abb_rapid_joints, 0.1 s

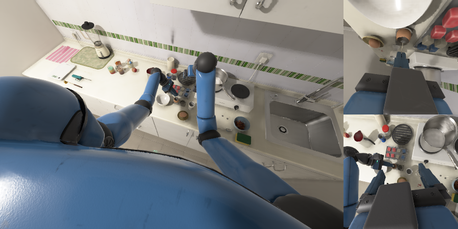R joints -31 35 107 -6 -108 7, 596 68 362, 53 20 -82, 34 -94 0, 94. L joints 11 36 50 40 -95 80, 629 178 101, 0 -65 -76, 100 0 0, 0. Torso joints 830. Camera 90 21 836, 43 15 -89, 33 -94 0
T_ROB_R: MoveAbsJ [-31.1,35.0,107.0,-6.5,-107.6,7.3], vmax, fine, tool0;
T_ROB_R: g_MoveTo 94.0;
T_ROB_L: MoveAbsJ [11.1,36.4,50.5,40.1,-95.1,79.6], vmax, fine, tool0;
T_ROB_L: g_MoveTo 0.4;
Set_torso [830.0];

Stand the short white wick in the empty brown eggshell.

T_ROB_L: MoveAbsJ [11.1,36.8,48.3,40.0,-93.6,78.4], vmax, fine, tool0;
T_ROB_L: g_MoveTo 0.0;
